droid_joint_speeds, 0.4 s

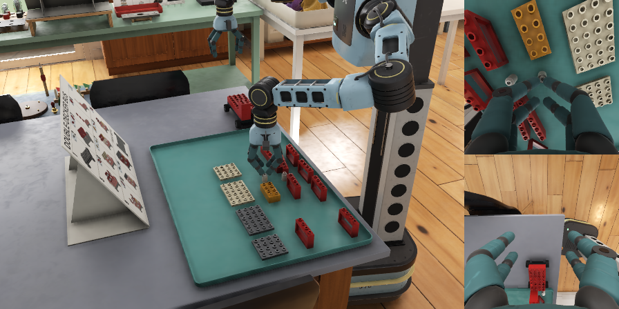R joints 64 60 -59 107 -100 101 30, 459 -281 921, 0 0 -100, -98 -21 0, 80, tips 19 -48 131, 19 48 131, -19 48 131, -19 -48 131. L joints 49 75 -67 112 -106 79 29, 407 340 801, 0 0 -100, 99 -14 0, 4, tips 19 10 131, 19 -10 131, -19 -10 131, -19 10 131. Torso joints 654. Base. Camera 574 1417 1510, -6 -85 -52, -100 9 -3

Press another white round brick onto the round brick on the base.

[0.00, 0.00, 0.00, 0.00, 0.00, 0.00, 0.00, 0.28, 0.000, 0.000, 0.000, 0.000, 0.000, 0.000, 0.000, 0.000, 0.000, 0.000, 0.000, 0.000, -0.01, -0.02, -0.01, -0.03, -0.01, -0.02, -0.01, 0.96, 0.000, 0.000, 0.000, 0.000, 0.000, 0.000, 0.000, 0.000, 0.000, 0.000, 0.000, 0.000, 0.000, 0.000, 0.000, 0.000]
